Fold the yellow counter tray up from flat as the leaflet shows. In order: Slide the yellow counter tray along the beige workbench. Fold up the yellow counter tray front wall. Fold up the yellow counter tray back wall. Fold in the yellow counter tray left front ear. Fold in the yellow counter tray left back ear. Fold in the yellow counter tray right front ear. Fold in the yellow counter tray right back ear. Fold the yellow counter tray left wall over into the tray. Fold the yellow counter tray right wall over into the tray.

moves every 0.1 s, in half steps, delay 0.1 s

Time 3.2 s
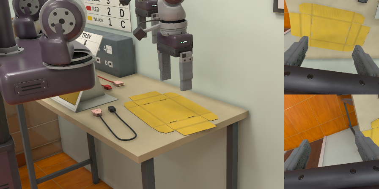C521 R514593501500600500457500590094e481475498 L500584592500600500457500590094e450479586

R498538500e498540500 L498538500e500540500
R498538500e498540500 L496538499e500542500
R498538502e500540500 L496540501e500542500
R498536502e498540500 L498538502e500540500
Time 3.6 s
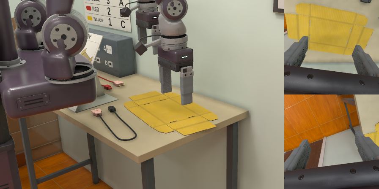C521 R514601501500600500457500590094e481481498 L500591592500600500457500590094e450485586

R498530500e492536499 L498530500e496538499
R498520500e488528498 L498518500e492530499
R496506499e494512499
hold
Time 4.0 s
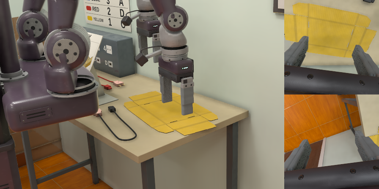C521 R514607501500600500457500590094e479489498 L500597592500600500457500590094e449493586

hold
hold
hold
R498508532504484501460 L497508506498512500460
